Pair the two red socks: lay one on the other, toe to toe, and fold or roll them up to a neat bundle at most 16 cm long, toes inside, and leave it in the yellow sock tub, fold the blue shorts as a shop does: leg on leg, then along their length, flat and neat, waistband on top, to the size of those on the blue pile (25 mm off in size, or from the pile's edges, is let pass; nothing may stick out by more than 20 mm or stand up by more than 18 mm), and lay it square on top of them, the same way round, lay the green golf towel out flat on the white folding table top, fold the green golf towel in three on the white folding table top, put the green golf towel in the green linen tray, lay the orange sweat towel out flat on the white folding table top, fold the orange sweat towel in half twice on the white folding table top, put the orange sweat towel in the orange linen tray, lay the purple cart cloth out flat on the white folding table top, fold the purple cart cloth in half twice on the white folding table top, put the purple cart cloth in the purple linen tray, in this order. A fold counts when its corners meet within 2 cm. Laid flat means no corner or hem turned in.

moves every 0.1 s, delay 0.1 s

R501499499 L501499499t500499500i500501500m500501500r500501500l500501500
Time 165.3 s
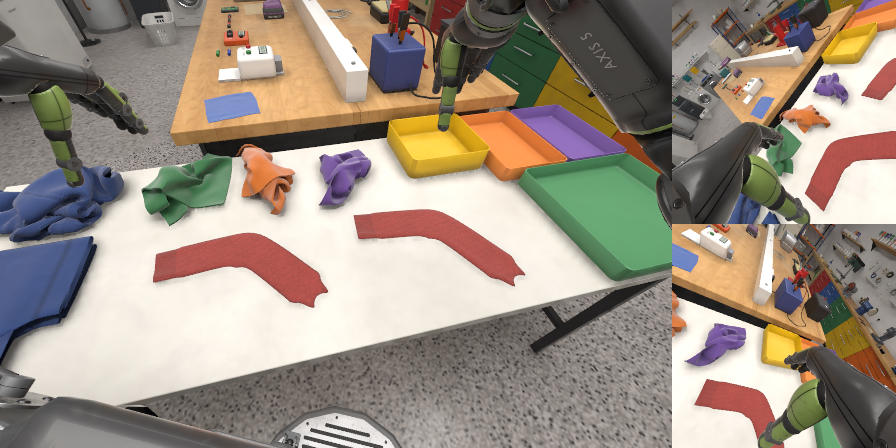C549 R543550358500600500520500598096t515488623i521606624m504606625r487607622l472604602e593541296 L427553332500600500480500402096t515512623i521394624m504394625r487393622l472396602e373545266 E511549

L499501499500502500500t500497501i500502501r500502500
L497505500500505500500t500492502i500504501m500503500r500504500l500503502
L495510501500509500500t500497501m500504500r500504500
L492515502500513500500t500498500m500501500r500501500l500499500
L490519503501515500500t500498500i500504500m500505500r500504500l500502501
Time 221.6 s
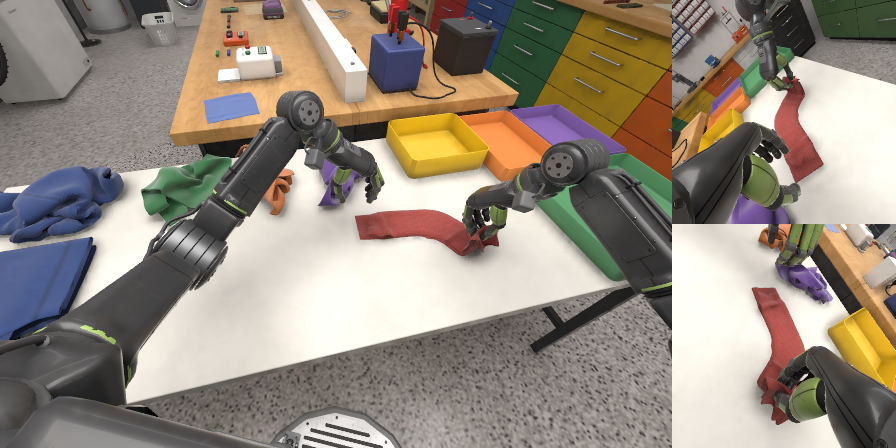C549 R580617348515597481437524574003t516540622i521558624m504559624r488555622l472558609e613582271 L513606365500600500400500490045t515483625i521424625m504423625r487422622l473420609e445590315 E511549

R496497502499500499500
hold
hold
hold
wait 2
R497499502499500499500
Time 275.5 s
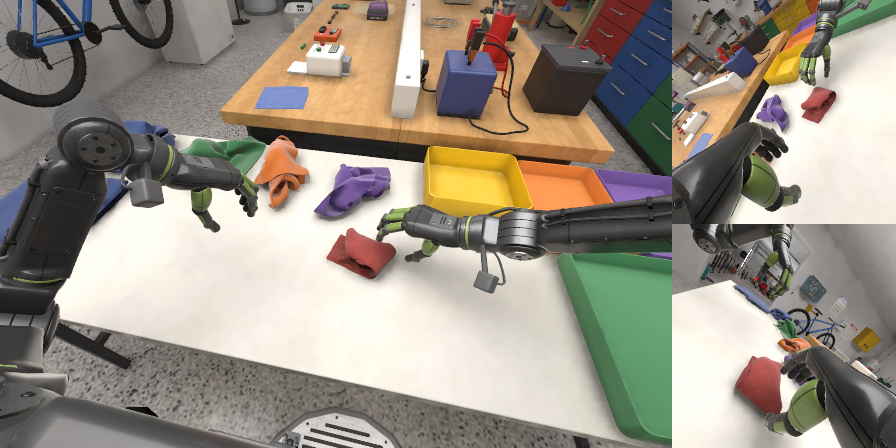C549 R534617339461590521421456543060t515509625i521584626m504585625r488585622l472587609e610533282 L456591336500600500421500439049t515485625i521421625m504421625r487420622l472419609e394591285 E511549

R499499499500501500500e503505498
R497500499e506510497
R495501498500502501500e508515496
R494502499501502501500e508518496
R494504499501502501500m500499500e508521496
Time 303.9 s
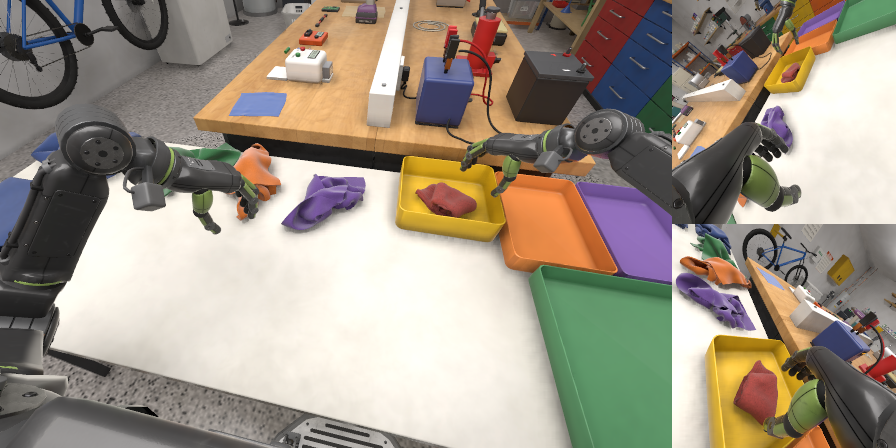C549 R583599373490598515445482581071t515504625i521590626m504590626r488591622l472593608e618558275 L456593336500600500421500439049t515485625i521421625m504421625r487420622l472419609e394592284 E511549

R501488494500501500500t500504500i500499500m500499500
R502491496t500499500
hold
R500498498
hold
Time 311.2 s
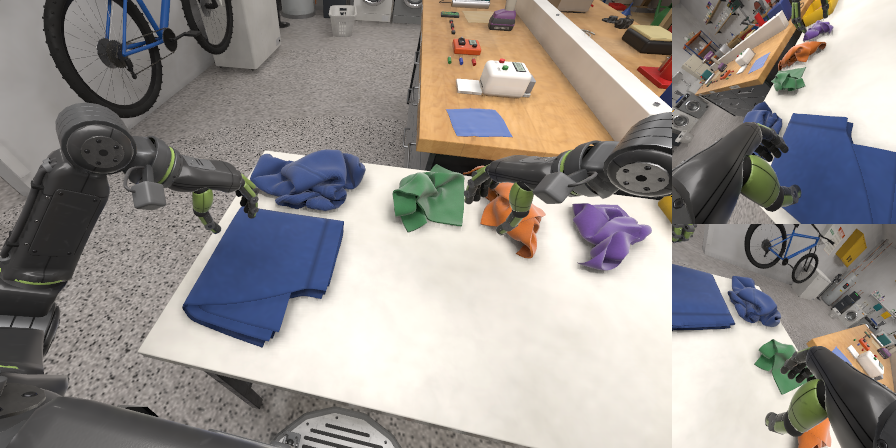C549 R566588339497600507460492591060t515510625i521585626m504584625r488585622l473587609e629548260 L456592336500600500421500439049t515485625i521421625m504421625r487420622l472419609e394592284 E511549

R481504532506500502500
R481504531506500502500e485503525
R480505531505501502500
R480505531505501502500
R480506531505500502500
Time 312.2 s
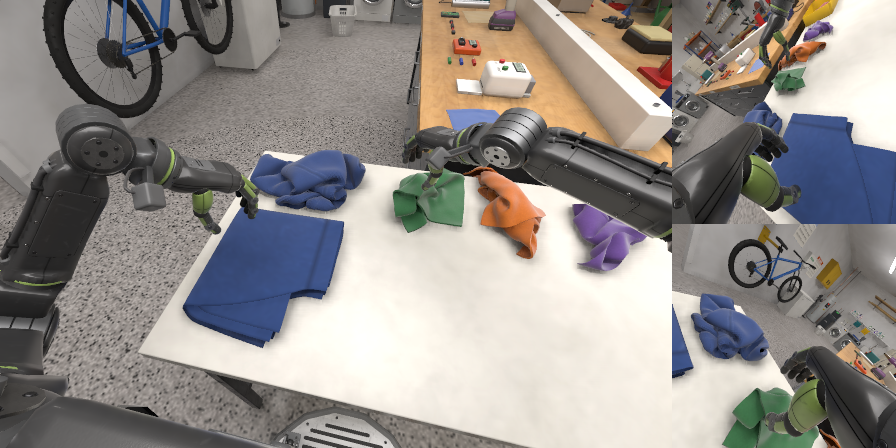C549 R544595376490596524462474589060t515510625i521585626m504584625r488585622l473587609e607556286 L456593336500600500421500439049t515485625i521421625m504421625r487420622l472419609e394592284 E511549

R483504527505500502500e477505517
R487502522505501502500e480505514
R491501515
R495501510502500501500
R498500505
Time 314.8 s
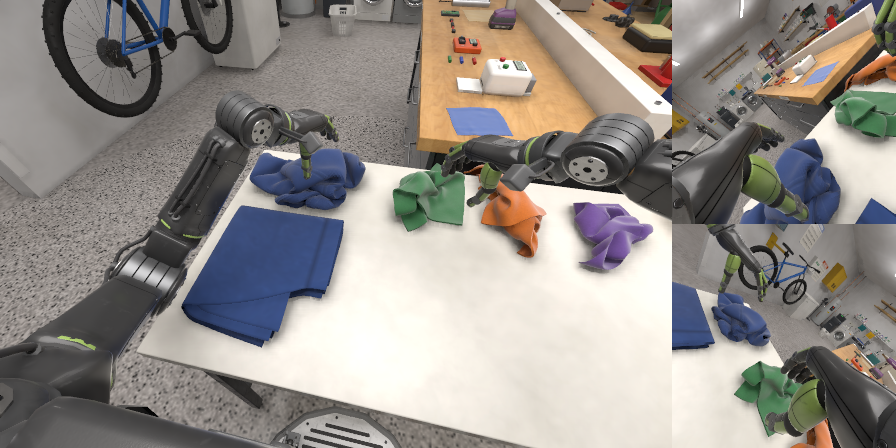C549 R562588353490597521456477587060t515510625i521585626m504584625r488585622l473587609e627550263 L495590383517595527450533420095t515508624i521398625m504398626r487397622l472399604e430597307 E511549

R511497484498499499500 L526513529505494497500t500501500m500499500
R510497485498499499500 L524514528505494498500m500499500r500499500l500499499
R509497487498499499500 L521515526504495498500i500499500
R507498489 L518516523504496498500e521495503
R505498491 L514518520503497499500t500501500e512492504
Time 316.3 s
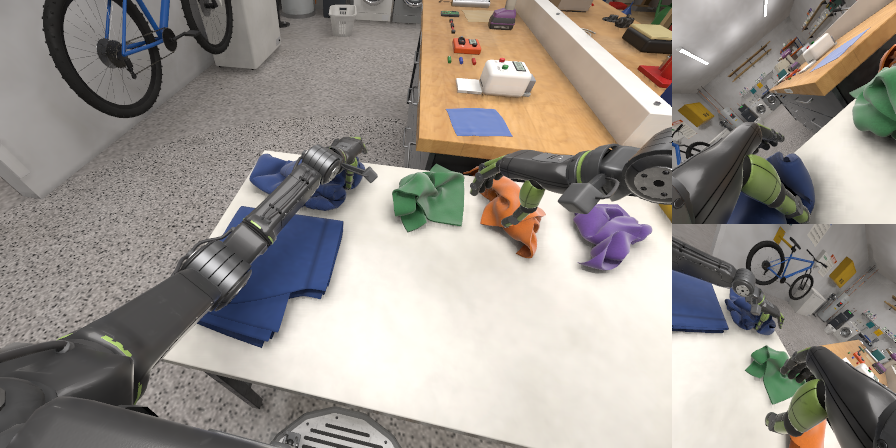C549 R571587340492598516454482587060t515510625i521585626m504584625r488585622l473587609e632549250 L516622410518590540464544418096t515511624i521398625m504396626r487396622l473401605e453597310 E511549

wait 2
L498498499
R497499500 L497498500
L497498500
hold
R498499499
hold
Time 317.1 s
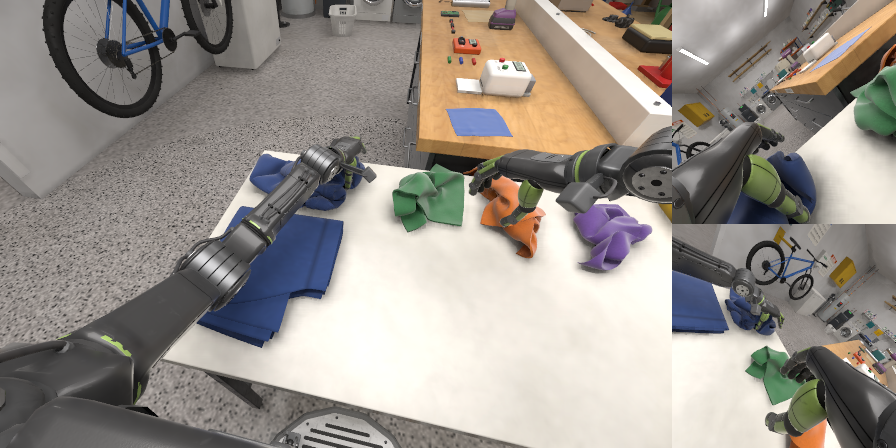C549 R571587340492598516454482587060t515510625i521585626m504584625r488585622l473587609e632549251 L515621411518590540464544418096t515511624i521398625m504396626r487396622l473401605e453597310 E511549

hold
L499500500499500500500
L499501500498500501500t500499501i500499500
L500501501497500501500
L501502501496500502500t500498501i500501500m500502500r500502500l499498499
L501503501496500502500
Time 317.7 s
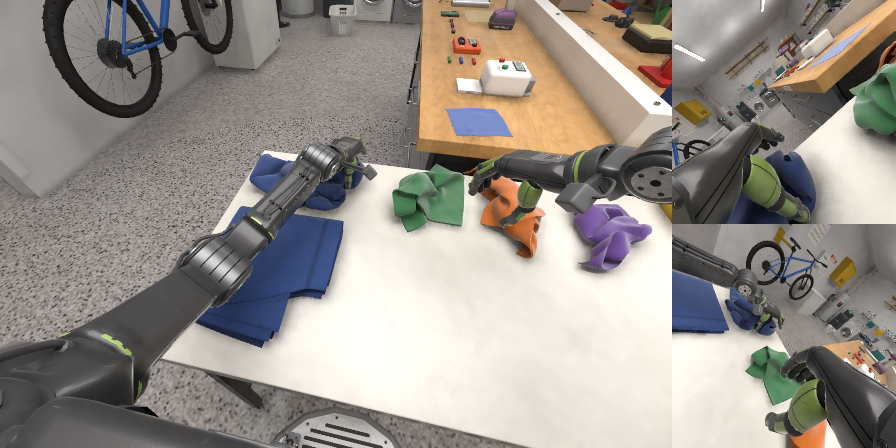C549 R571587340492598516454482587060t515510625i521585626m504584625r488585622l473587609e632549251 L515622411517592537463540416096t515509624i521397625m504396626r487396622l473401605e454596311 E511549

L501503501496500502500t500497501i500504500m500503500r500504500l499500500
L500503501497500501500t500495501i500502501m500499500r500506500l500502501
L499503501498500500500t500497500i500501500m500502500r500503500l500503501
L499504500t500496500i500504500m500504500r500505500l500503501
L499504499t500494500i500507500m500511500r500509500l500505502
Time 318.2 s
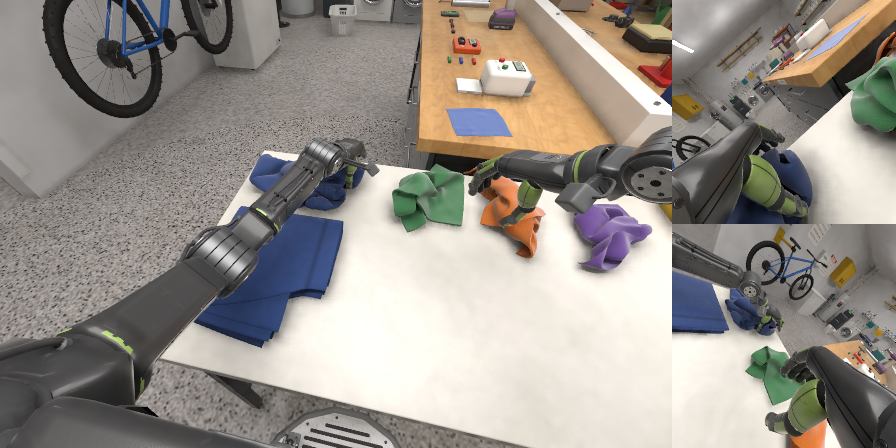C549 R571587340492598516454482587060t515510625i521585626m504584625r488585622l473587609e632549251 L516625412514594531462534414088t515504625i521402627m504400626r487402621l473406607e457593313 E511549

L499504499t500489500i500506499m500511500r500512500l500506502
L499504499t500489500i500508499m500511500r500512500l499509501
L499504499t500490500i500509500m500512500r500512500l499511500
L499503499t499490500i500510500m500512500r500512500
L499502499t500490500i500511500m500512500r500512500l500509499
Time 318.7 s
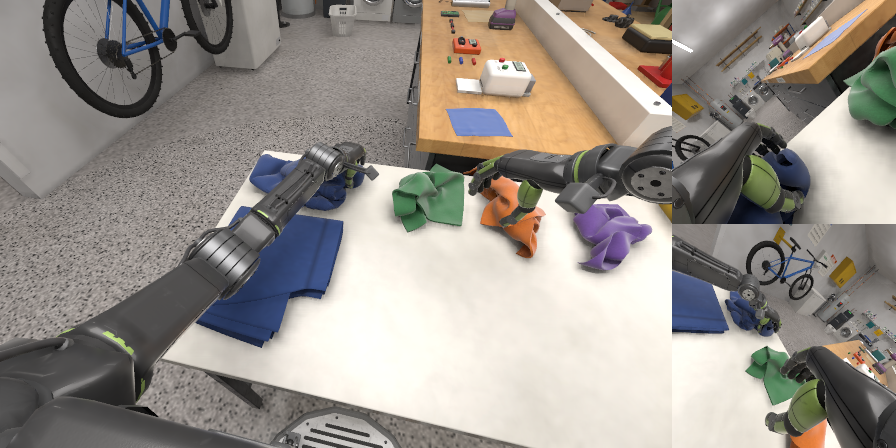C549 R571587340492598516454482587060t515510625i521585626m504584625r488585622l473587609e632549251 L516628412514594531462534414062t515492625i521414626m504416626r487418622l472420610e457593312 E511549

Lt500491500i500510500m500513500r500507500l500505500
Lt500491500i500512500m500506500r500505500l500505500
L499500499t500491500i500506500m500506500r500504500l500503500
Lt500496500i500506500
Lt500495500
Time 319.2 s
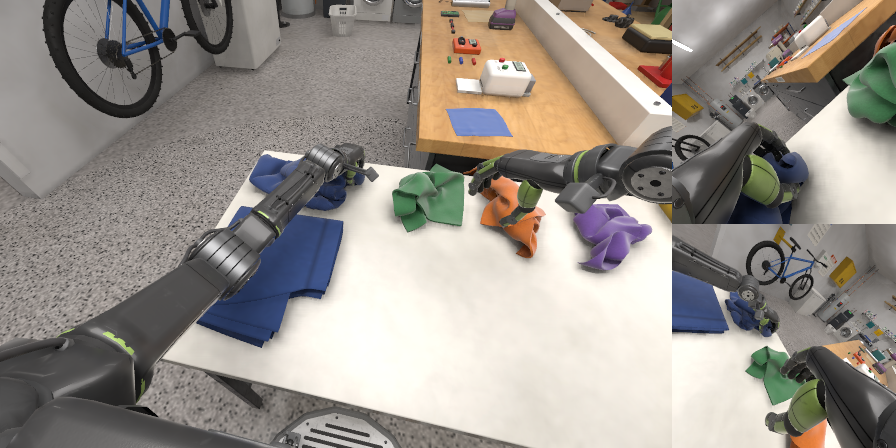C549 R571587340492598516454482587060t515510625i521585626m504584625r488585622l473587609e632549251 L516629412514594531462534414036t515479625i521428626m504429626r487429622l472427609e457593312 E511549

Lt500494499i500506499m500503499r500507500l500507500
Lt501487497i500508498m500505498r500507500l500508500
Lt501481495i500511497m500507498r500507500l500508500
hold
Li500506499m500504499r500503500
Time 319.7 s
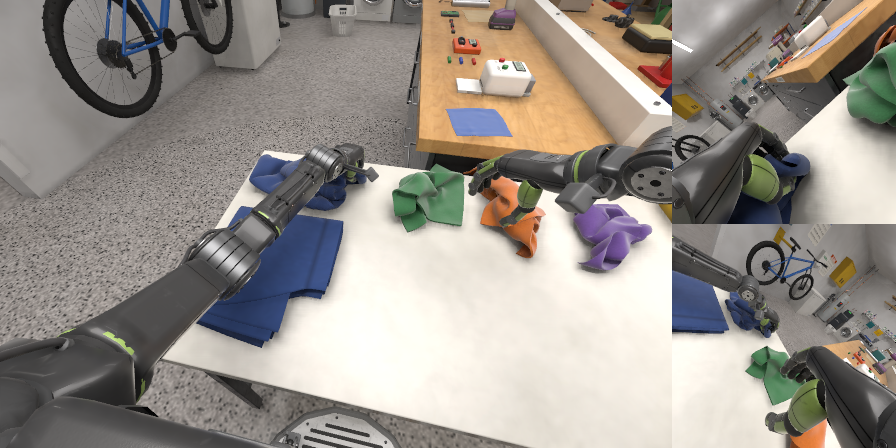C549 R571587340492598516454482587060t515510625i521585626m504584625r488585622l473587609e632549251 L516628412514594531462534414013t516465622i521439624m504435624r487437622l472435609e457593312 E511549

Lt500494499i500504500m500504500r500503500l500503500
Lr500503500
Lt500494499i500505499m500504500r500504500l500504500
Lt501493498i500506499m500504499r500504500l501504500
Lt501492497i500507498m500505499r500504500
Ll500503500
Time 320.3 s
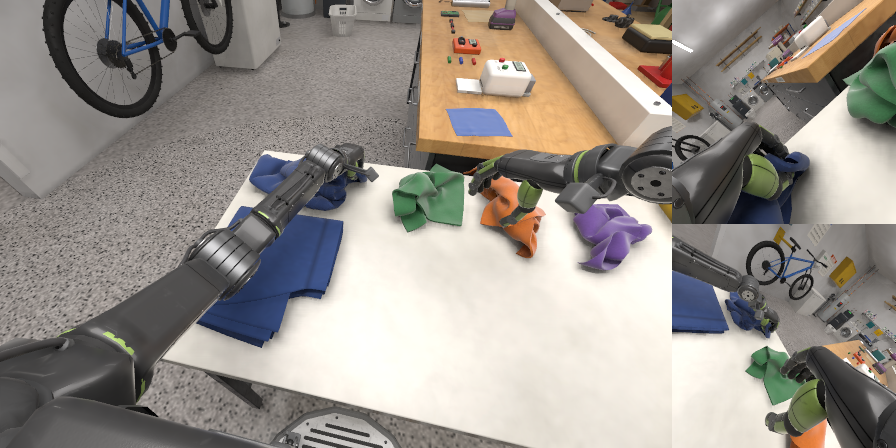C549 R571587340492598516454482587060t515510625i521585626m504584625r488585622l473587609e632549251 L516628412514594531462534414005t516461622i521442624m504440624r487442622l472440609e457593312 E511549

Lt500491497i499507498r500503500
Lm500503499l500502500
hold
Lt501490497i500508498m500504499r500502499l501502500
hold
L498494499r500502499l500502500
L497486499t501489496i499509497m501504499r500502500l500502500
L495477498501500500500r501503500
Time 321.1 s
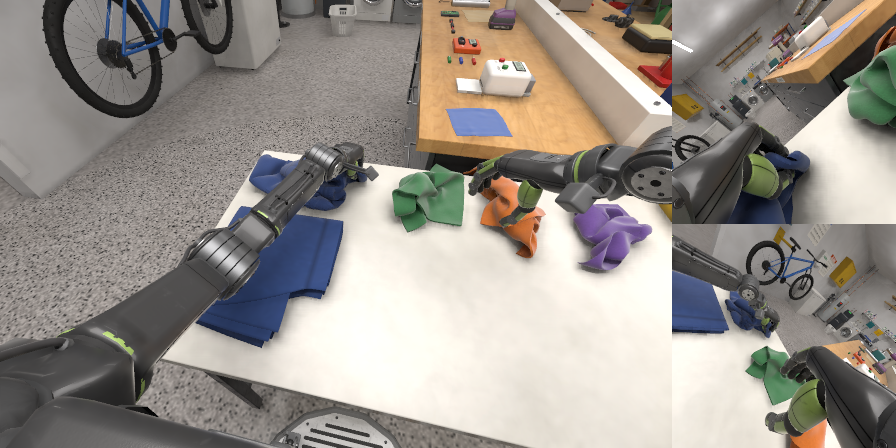C549 R571587340492598516454482587060t515510625i521585626m504584625r488585622l473587609e632549251 L516627412514594531462534414003t516461623i521443625m504443624r487446622l472444610e457593312 E511549

L494470497502500500500
L493465497t500488496l500501500
L493462497502500499500m500504499
L492461497502500499500i500509497
L491461497502500499500m500505498l500501500
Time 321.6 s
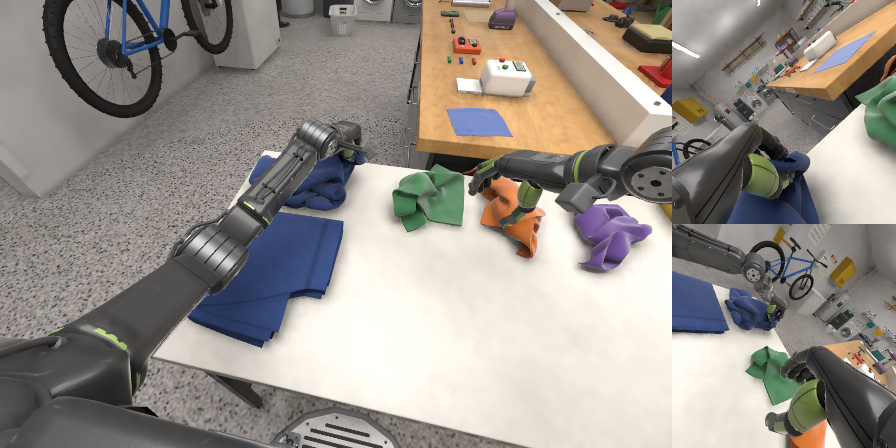C549 R571587340492598516454482587060t515510625i521585626m504584625r488585622l473587609e632549251 L513610411515593534462537415003t516461623i520443625m504443625r488448622l472446610e453592314 E511549

L489461498503500499500t501487496i500510497r500501500
L487462498503500498500e487489506
L487462497503500498500m500505498l500501500
L486461496503500498500t500486495i499511496r500501500
L486461496504500499500l500502500
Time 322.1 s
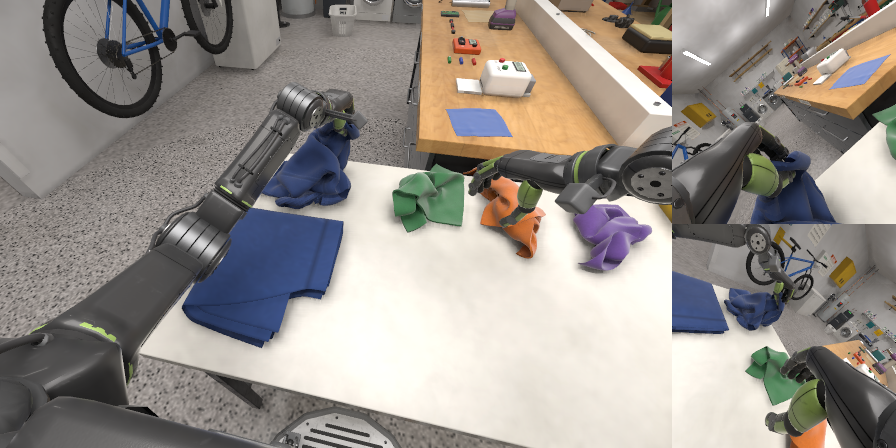C549 R571587340492598516454482587060t515510625i521585626m504584625r488585622l473587609e632549251 L507589410517590539464543417003t516461624i521443626m504444625r488449622l472447610e446587316 E511549

L487462496504500499500m500505498r500501500
L488463496504500498500
L489463495504500498500
L491462495504500498500r500501500
L492461495503500498500
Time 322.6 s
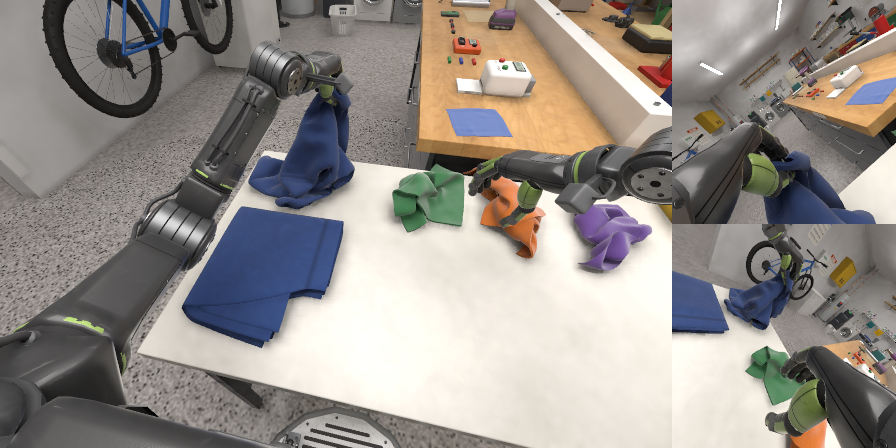C549 R571587340492598516454482587060t515510625i521585626m504584625r488585622l473587609e632549251 L501569408520587546465550421003t516461624i521443626m504444625r488450622l472449610e442582318 E511549

L495461493503500498500
L497460492504500499500
L498460491505501499500
L497461490505501498500
L497461489504501498500m501505498
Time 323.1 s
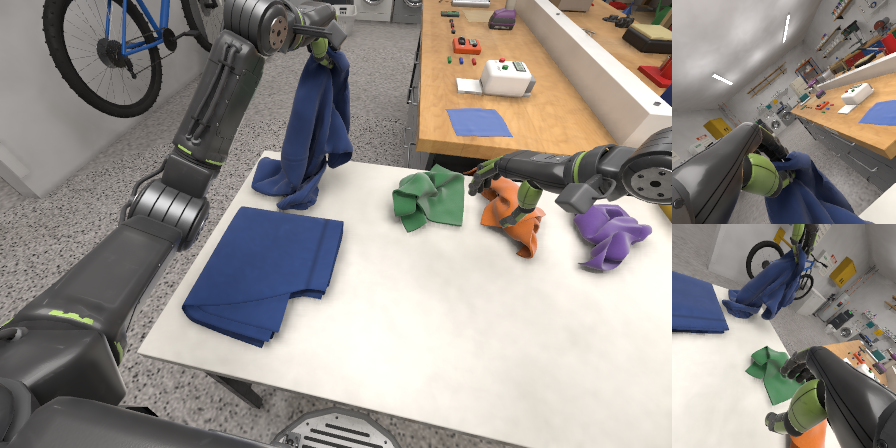C549 R571587340492598516454482587060t515510625i521585626m504584625r488585622l473587609e632549251 L499548405523582552466557425003t516462624i521444626m504445625r488450622l472449610e441575321 E511549

L497460489504501498500t501485494
L497461489505501498500
L497462489505501497500
L497462489505502497500
L497461489505502498500
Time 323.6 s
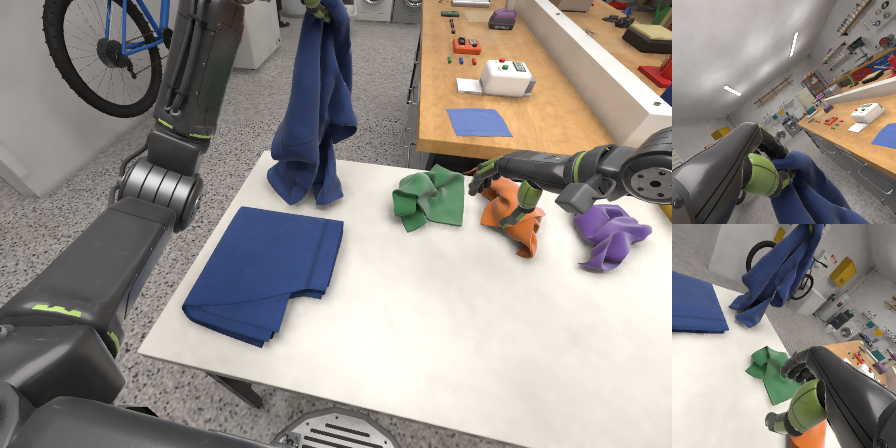C549 R571587340492598516454482587060t515510625i521585626m504584625r488585622l473587609e632549251 L498528400527577558468564431002t516462624i521444626m505445625r488451622l472449610e441567324 E511549

L496461489505501498500
L496462488504501498500
L497463487504502498500
L497462488505502498500
L497462489505502497500
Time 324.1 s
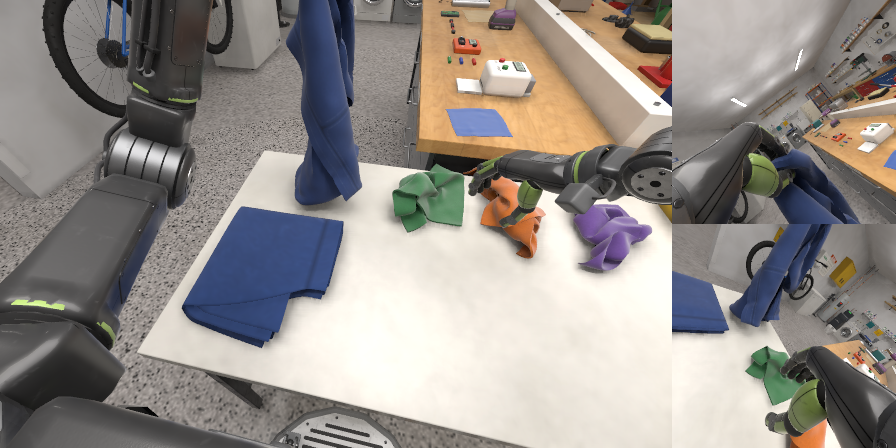C549 R571587340492598516454482587060t515510625i521585626m504584625r488585622l473587609e632549251 L497507394532570564468571438002t516462624i521444626m505445625r488451622l472449610e442556325 E511549

L497462488504502497500
L498462488504502498500
L498461488505502498500
L499461489505502497500
L499461489504503497500
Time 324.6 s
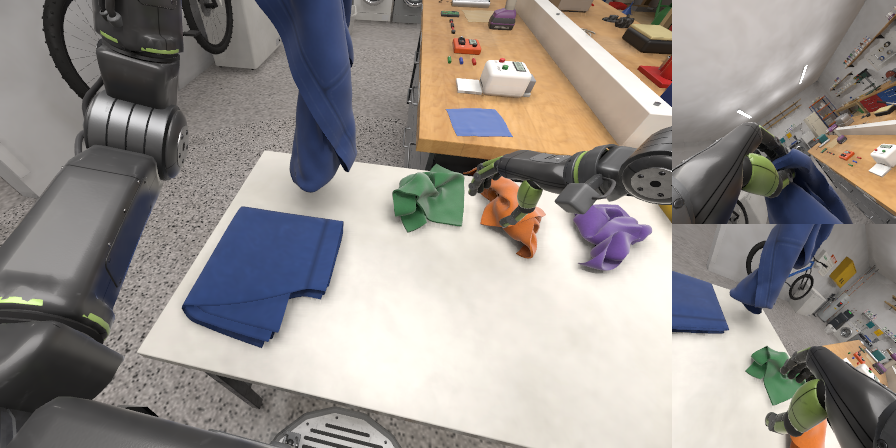C549 R571587340492598516454482587060t515510625i521585626m504584625r488585622l473587609e632549251 L497487389538563568469577445002t516462623i521443626m505445625r488451622l472449610e444545326 E511549

L499465490504503498500
L499470490504502498500
L499477492
L499483494502501499500
L499491497
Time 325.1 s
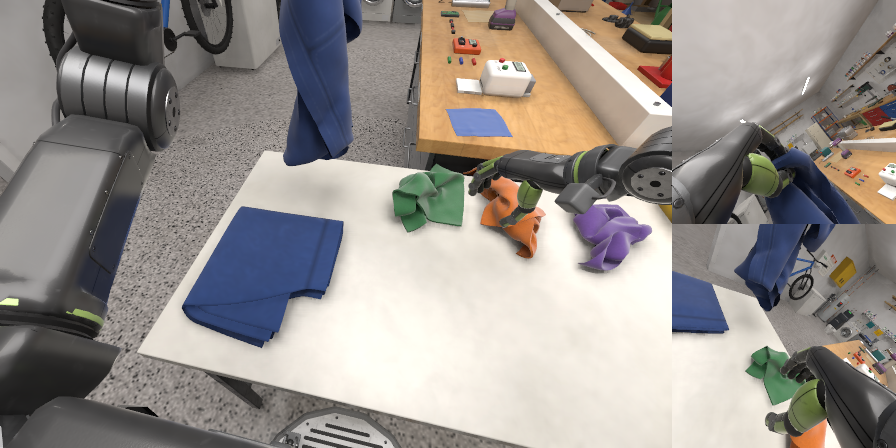C549 R571587340492598516454482587060t515510625i521585626m504584625r488585622l473587609e632549251 L497471385542558569470581450002t517461623i521443626m505445625r488451622l472449610e446533324 E511549

L498496498
hold
hold
hold
hold
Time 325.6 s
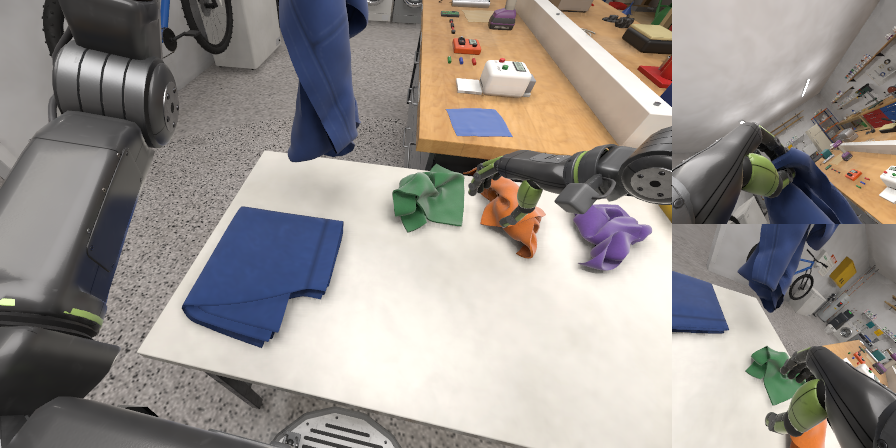C549 R571587340492598516454482587060t515510625i521585626m504584625r488585622l473587609e632549251 L497470385543558570470582451002t517461623i521443626m505445625r488451622l472449610e446532324 E511549

hold
L499499498
hold
hold
hold
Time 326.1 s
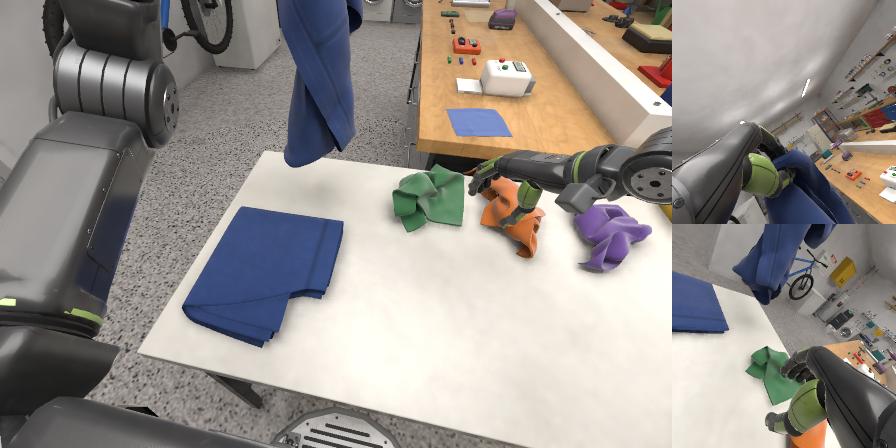C549 R571587340492598516454482587060t515510625i521585626m504584625r488585622l473587609e632549251 L497470385543558570470582451002t517461623i521443626m505445625r488451622l472449610e446532324 E511549

hold
hold
hold
hold
E498488
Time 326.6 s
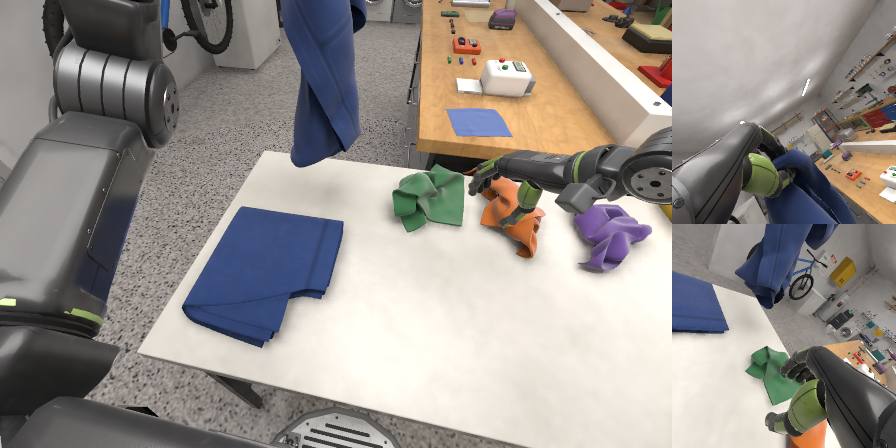C549 R571587340492598516454482587060t515510625i521585626m504584625r488585622l473587609e632549251 L497470385543558570470582451002t517461623i521443626m505445625r488451622l472449610e446532324 E511549

E495462
E490433
E488416
E488420
E492445
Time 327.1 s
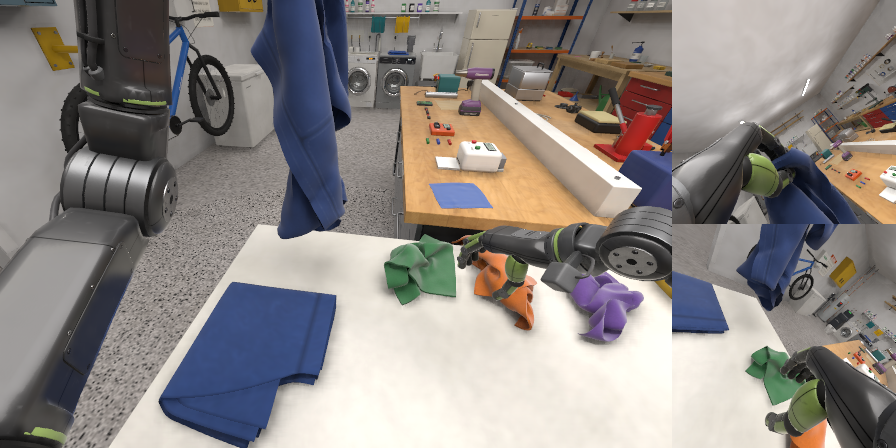C533 R566593339492598516450482585060t515510625i521585626m504584625r488585622l473587609e631555253 L491476381540558571472582450002t517461623i521443626m505445625r488451622l472449610e443538318 E509533

hold
hold
hold
hold
hold
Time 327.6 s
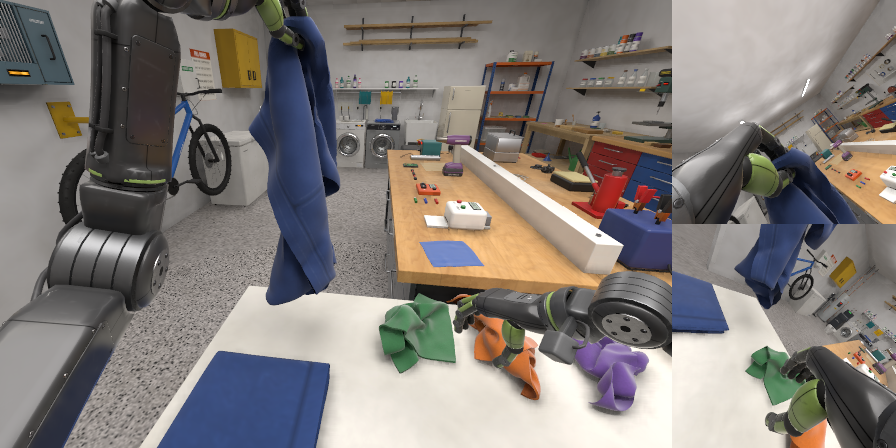C525 R564596339491598515449482584060t515510625i521585626m504584625r488585622l473587609e630558254 L488479379538558572473582449002t517461623i521443626m505445625r488451622l472449610e441541316 E508525

hold
hold
hold
hold
hold
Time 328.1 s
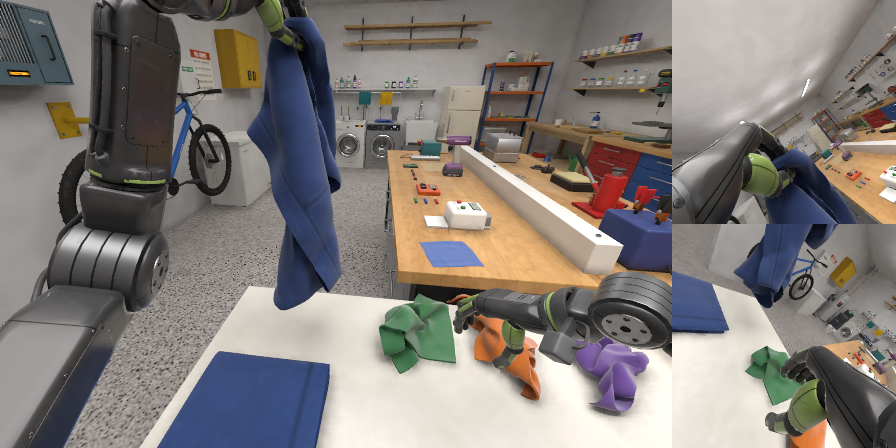C525 R564596339491598515449482584060t515510625i521585626m504584625r488585622l473587609e630558254 L488479379538558572473582449002t517461623i521443626m505445625r488451622l472449610e441541316 E508525

hold
hold
hold
hold
hold
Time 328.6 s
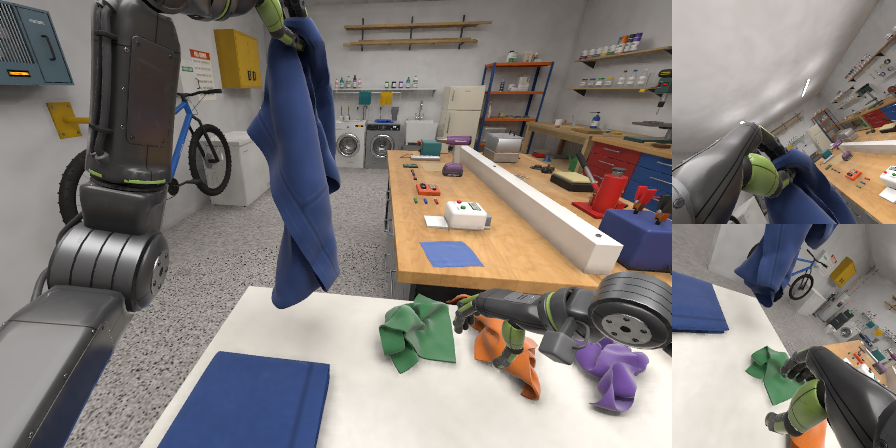C525 R564596339491598515449482584060t515510625i521585626m504584625r488585622l473587609e630558254 L488479379538558572473582449002t517461623i521443626m505445625r488451622l472449610e441541316 E508525

R502495494501500501500 L500499495500501500500
R506490489503500502500 L502500491500502500500
R510485484505500503500 L504500487500502500500
R511482481506499504500 L505500484499503501500
R513479479506500504500 L506501482499504501500
